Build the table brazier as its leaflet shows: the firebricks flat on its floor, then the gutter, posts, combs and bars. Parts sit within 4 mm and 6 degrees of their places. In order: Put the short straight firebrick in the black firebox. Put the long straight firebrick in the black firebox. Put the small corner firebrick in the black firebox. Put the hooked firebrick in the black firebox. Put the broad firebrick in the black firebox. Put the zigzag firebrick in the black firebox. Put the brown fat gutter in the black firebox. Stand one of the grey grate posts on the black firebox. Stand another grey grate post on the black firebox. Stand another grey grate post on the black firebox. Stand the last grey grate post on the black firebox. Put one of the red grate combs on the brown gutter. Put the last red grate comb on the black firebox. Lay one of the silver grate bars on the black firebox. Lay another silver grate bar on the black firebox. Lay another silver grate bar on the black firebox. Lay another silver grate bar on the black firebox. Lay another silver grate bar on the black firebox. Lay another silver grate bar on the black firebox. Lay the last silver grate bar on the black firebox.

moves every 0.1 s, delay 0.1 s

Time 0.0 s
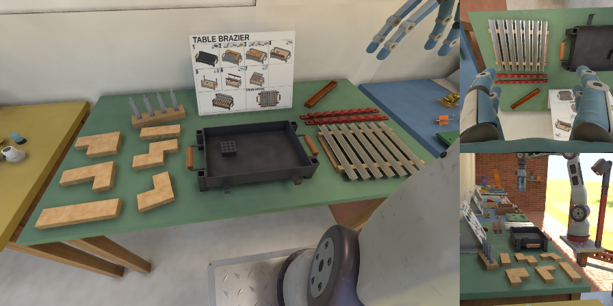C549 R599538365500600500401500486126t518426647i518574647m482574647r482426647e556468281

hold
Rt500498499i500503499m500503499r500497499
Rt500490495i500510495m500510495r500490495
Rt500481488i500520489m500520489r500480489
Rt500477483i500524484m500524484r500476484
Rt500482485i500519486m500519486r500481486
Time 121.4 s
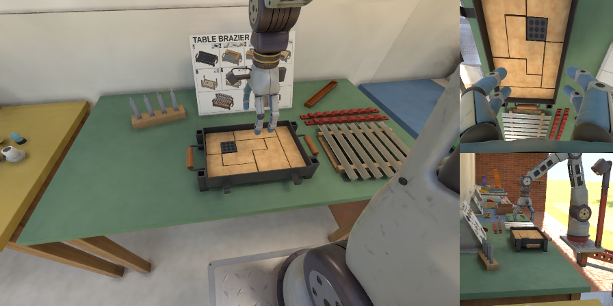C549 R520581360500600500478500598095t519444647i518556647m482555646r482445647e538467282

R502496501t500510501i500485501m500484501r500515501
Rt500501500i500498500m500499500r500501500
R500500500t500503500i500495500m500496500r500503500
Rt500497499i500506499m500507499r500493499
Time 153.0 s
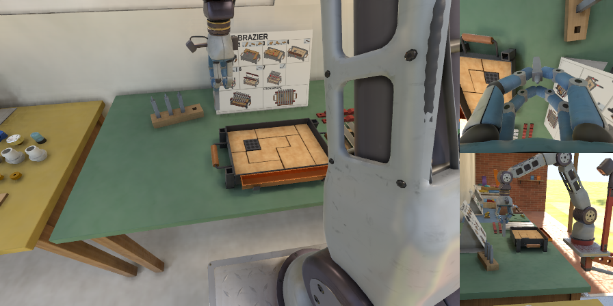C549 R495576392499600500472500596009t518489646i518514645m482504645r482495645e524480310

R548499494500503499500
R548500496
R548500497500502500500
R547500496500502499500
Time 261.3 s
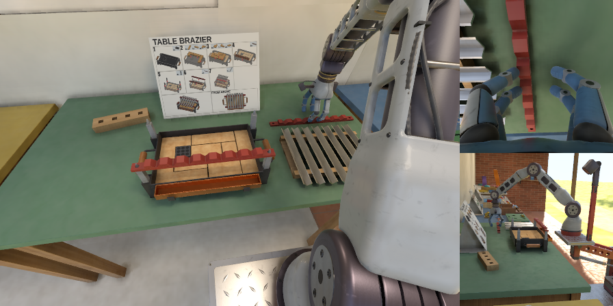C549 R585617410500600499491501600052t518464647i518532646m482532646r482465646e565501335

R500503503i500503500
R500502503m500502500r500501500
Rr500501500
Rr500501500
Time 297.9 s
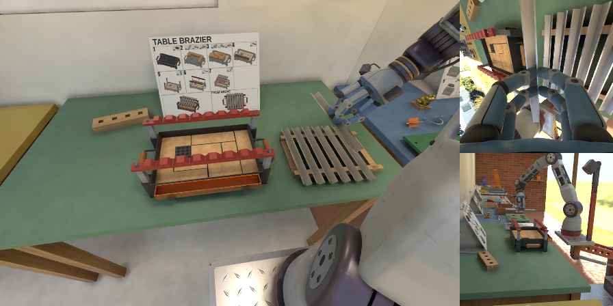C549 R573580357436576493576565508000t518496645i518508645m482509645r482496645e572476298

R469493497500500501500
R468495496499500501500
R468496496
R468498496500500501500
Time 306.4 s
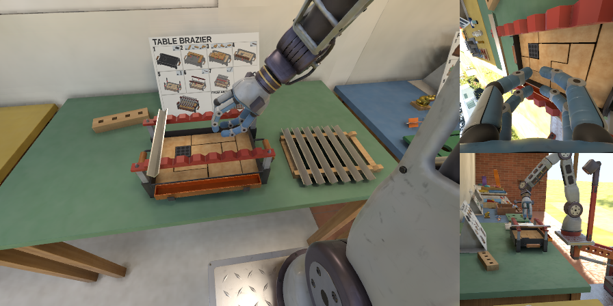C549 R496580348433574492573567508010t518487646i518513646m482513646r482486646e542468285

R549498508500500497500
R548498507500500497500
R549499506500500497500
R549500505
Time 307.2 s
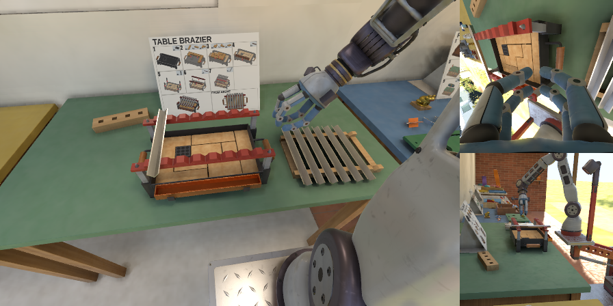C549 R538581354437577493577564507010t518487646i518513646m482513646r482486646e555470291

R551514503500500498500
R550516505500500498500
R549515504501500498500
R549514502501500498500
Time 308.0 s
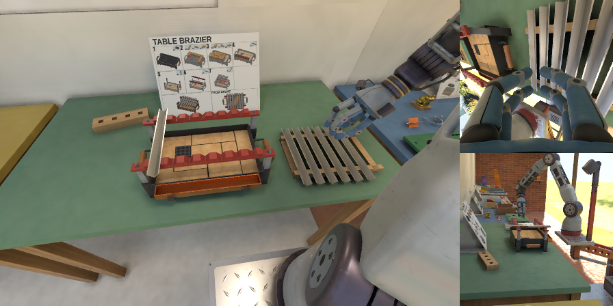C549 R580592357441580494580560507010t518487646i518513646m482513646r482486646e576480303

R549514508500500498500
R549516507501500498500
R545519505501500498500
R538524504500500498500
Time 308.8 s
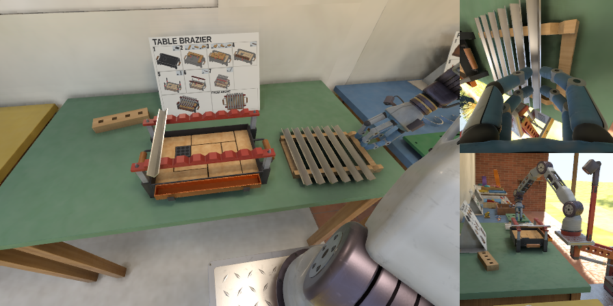C549 R612610361444583495582556507010t518487646i518513646m482513646r482486646e597496312

R499506500
hold
R500500500
hold
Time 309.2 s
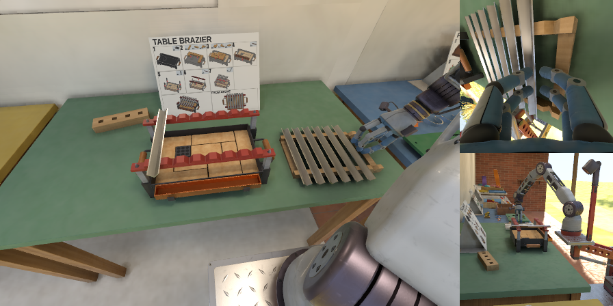C549 R611614361444583495583556507010t518487646i518513646m482513646r482486646e598498314

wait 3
R499501500
R498503500
R497504500
R496504499500499500500
R496504499
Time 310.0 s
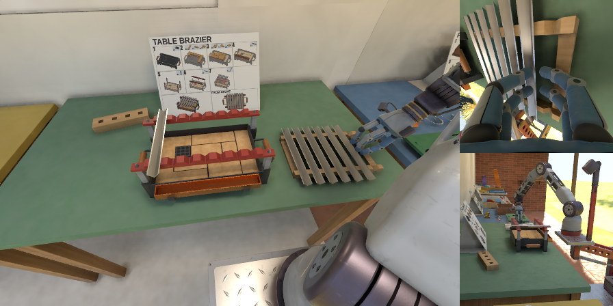C549 R611615361444583495583556507010t518487646i518513646m482513646r482486646e598498314

R496504500
R496504500
R496504500
R496504500
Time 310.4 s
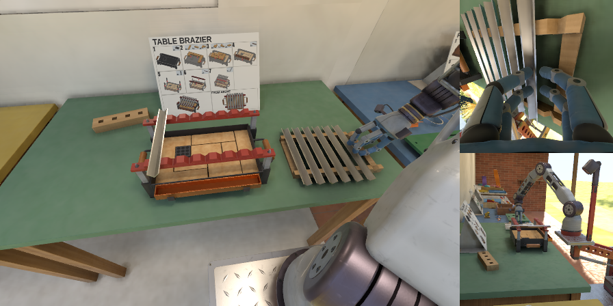C549 R609616361444583495583556508010t518487646i518513646m482513646r482486646e598498315

hold
hold
hold
Rt500502500i500497500m500497500r500503500
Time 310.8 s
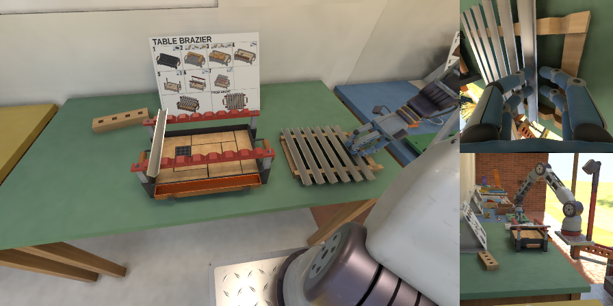C549 R608617361444583495583556508010t518487646i518513646m482513646r482486646e597499315

Rt500504500i500495500m500495500r500505500
hold
Rt500504500i500495500m500495500r500505500
Rt500504500i500495500m500495500r500505500
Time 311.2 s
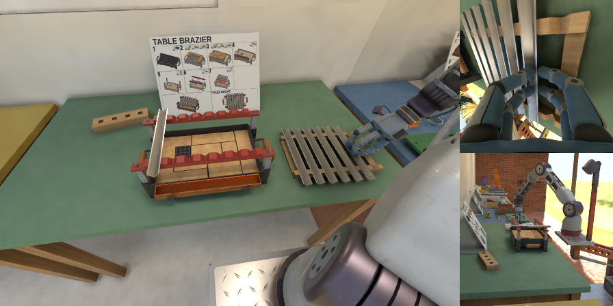C549 R608617361444583495583556508003t518490646i518509647m482509647r482490647e597499315

Rt500504500r500502500
Rt500502499i500495498m500495498r500505498
Rt500507496i500488493m500488493r500513493
Rt500512493i500481489m500481489r500520489
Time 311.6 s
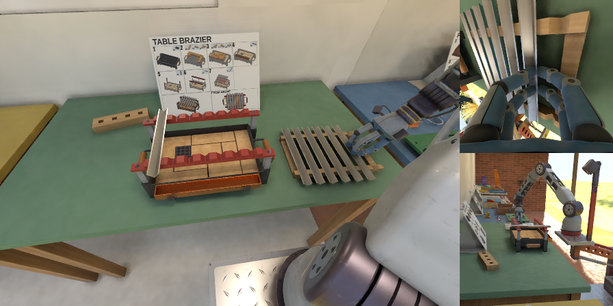C549 R608617361444583495583556508000t518492647i518507647m482507647r482492647e597499315

hold
hold
hold
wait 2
R501498500
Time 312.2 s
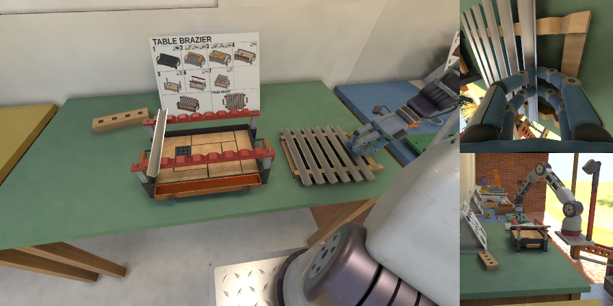C549 R608617361444583495582556507000t518493646i518506646m482506646r482493646e597499315

R501496500
R501493500
R501491500
R501488500
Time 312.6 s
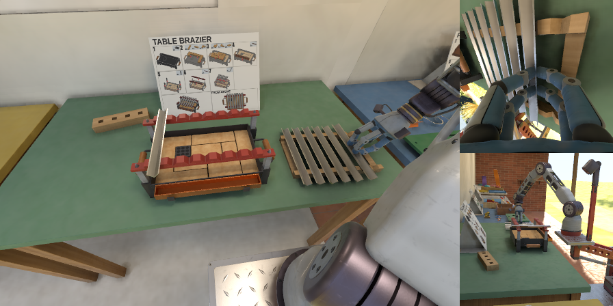C549 R608616361444583495583556508000t518493646i518506646m482506646r482493646e597498314

R501486500
R499484501
R497482501
R496480501
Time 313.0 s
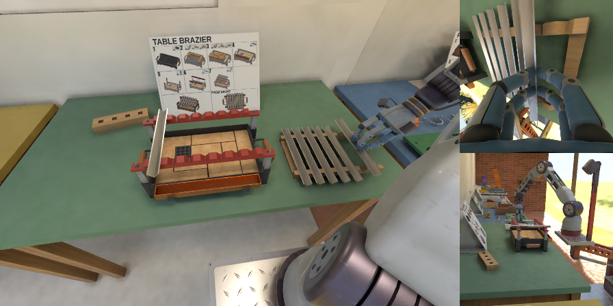C549 R608610361444583495583556508000t518493646i518506646m482506646r482493646e595495313

R496479501
R494478501
R490477499500500501500
R484477498500500502500
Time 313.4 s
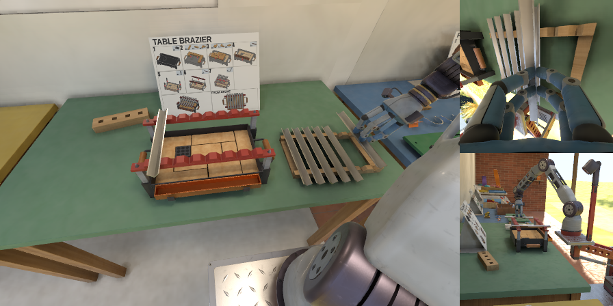C549 R606601361444583495583556508000t518493646i518506646m482506646r482493646e591491310

R479478498
R476480499500500502500
R474481499499499503500
R473483498499499503500
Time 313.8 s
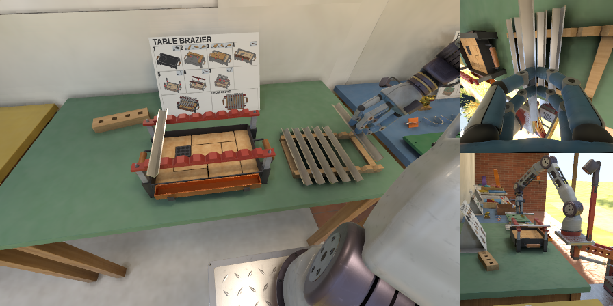C549 R596592360442582495581558508000t518493646i518506646m482506646r482493646e585485306

R472485498500499503500
R471486497500500503500
R471487497500500503500
R470486497500499503500
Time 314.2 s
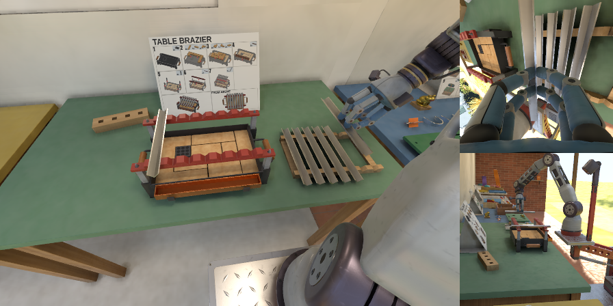C549 R584585359439579494579561508000t518493646i518506646m482506646r482493646e578480302

R470487497
R468488497499500502500
R467490496499500503500
R468492496
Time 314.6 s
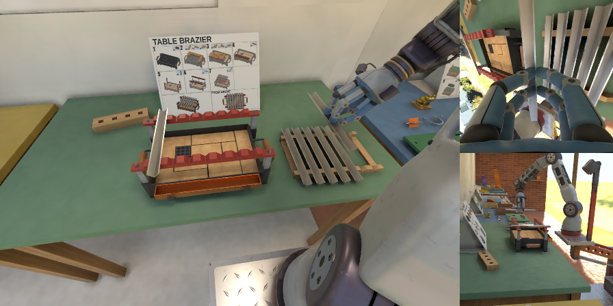C549 R571580358437577493577563508000t518493646i518506646m482506646r482493646e571476299

R468493496500500502500
R468495496500500502500
R467496497
R467497497500499501500
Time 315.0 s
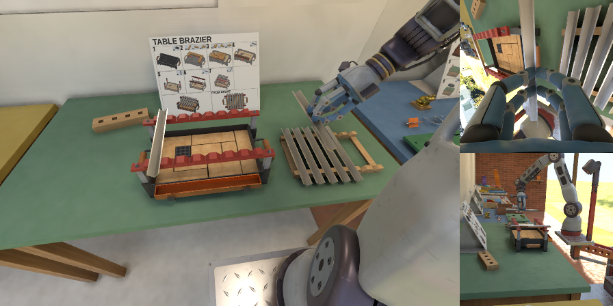C549 R557578356435576492575565508000t518493646i518506646m482506646r482493646e564473295

R468497497
R469499497500500501500
R469500496500500502500
R468501496
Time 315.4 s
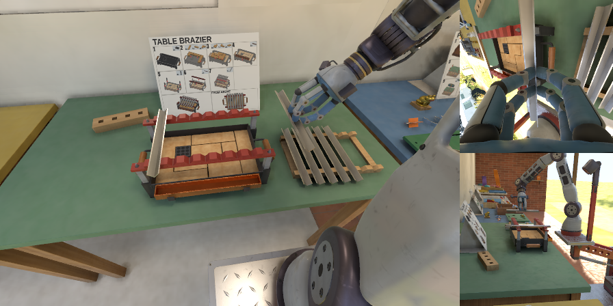C549 R543577355434575492575566509000t518493646i518506646m482506646r482493646e558471292

R467499495
R467499495500500501500
R468500494
R469500494500500501500
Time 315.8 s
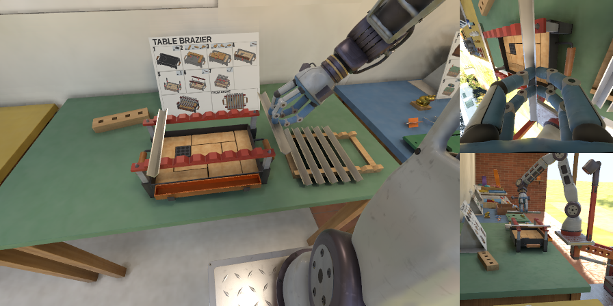C549 R529577353433574491574567509000t518493646i518506646m482506646r482493646e553469289

R469499493t500512494i500483491m500483491
R468499495500500501500
R467500495500500502500
R468500496
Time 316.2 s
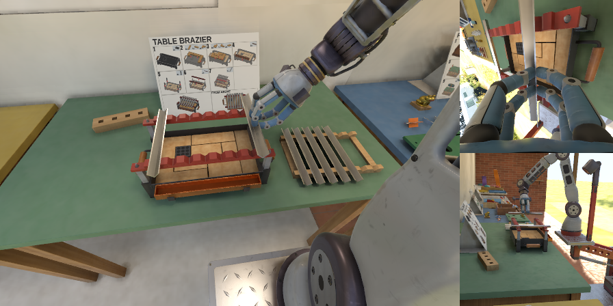C549 R516577350433573491573568509000t518493646i518506646m482506646r482493646e549468286

R468499496
R469499496500500501500
R469500497
R468500497500500501500
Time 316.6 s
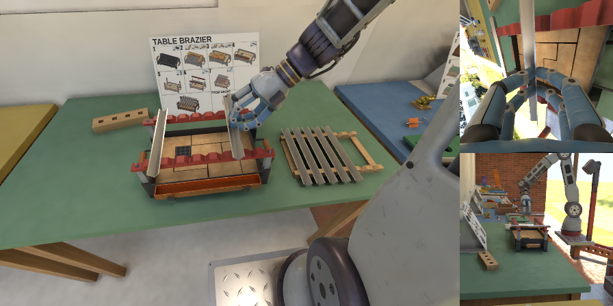C549 R502577349432573491572569509000t518493646i518506646m482506646r482493646e545468285

R467500496
R468499496500500502500
R468499496
R468500496
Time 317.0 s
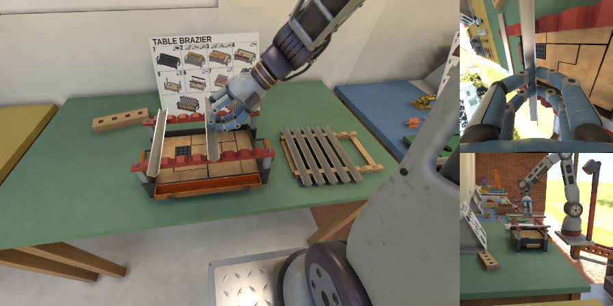C549 R488577347431572491571570509000t518493646i518506646m482506646r482493646e541468284

R468501497500500501500
R470503497
R473504497
R476505497
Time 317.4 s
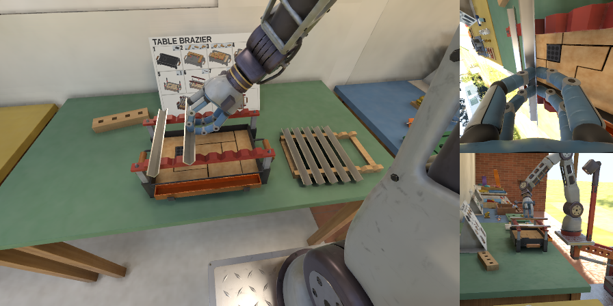C549 R475578346430571491571570509000t518493646i518506646m482506646r482493646e537468285

R479506498
R484506497
R488505498
R493504499
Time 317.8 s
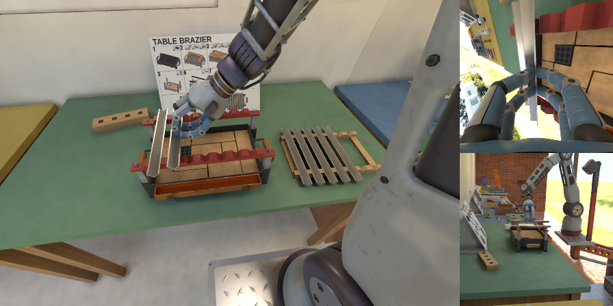C549 R467581344430571491570570509000t518493646i518506646m482506646r482493646e534469287

R495503500
hold
hold
hold
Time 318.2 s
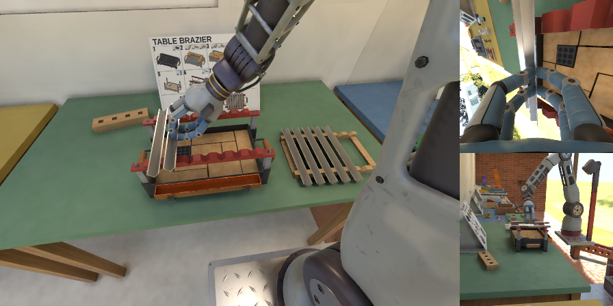C549 R465582344430571491570570509000t518493646i518506646m482506646r482493646e532470289

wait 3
Ri500484492r500519490
hold
hold
R499501500
R499503500
R499505500
R499505500
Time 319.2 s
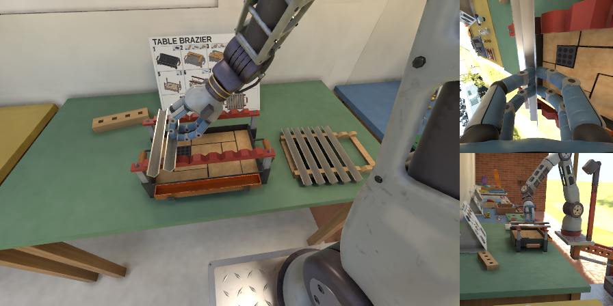C549 R465583344430571491570570509000t518493646i518506646m482506646r482493646e532470289

R499506500
R500506500
R500505500501500500500
hold
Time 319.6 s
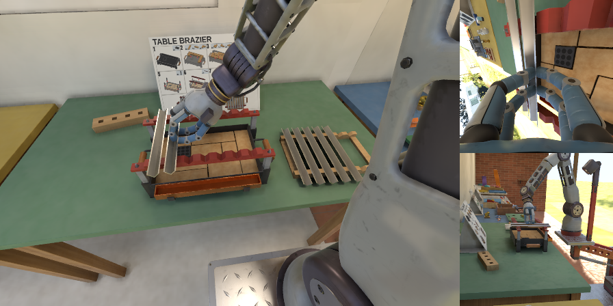C549 R464585344430571491570571509000t518493646i518506646m482506646r482493646e531470291

hold
R501500500
hold
R500500500t500510495i500487494m500487494r500516492
Rt500504498i500495498m500495498r500506497
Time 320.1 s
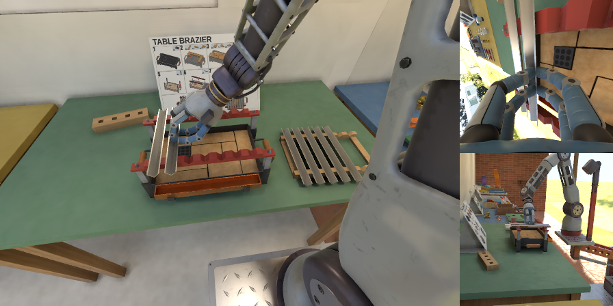C549 R464586344430571491570570510000t518493646i518506646m482506646r482493646e531471291

R500500500t500499500i500501500m500501500r500499500
hold
Rt500499500
Rt500499500i500500499m500500499r500499500
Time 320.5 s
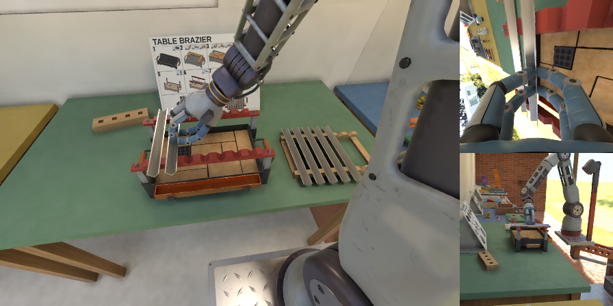C549 R464586344430571491570570510001t518491646i518508646m482508646r482491646e531471291

Rt500498500i500502500m500502500r500498500
Rt500497500i500503500m500503500r500497500
Rt500498500
Ri500503500m500503500r500497500
Rt500499500i500503500m500503500
hold
Rt500498500
